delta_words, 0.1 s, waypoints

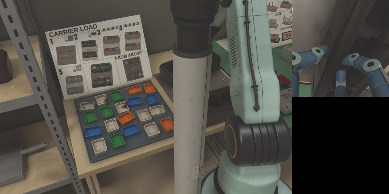R 206 674 958, -9 97 24, -35 -26 90, 25, tips 0 -28 147, 2 8 145, -21 13 144. Base. Camera 744, -2 67 75, 100 2 0

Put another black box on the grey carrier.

R right 0 tipaway 0 close 15t500535481i479471474m526479482 B500500500
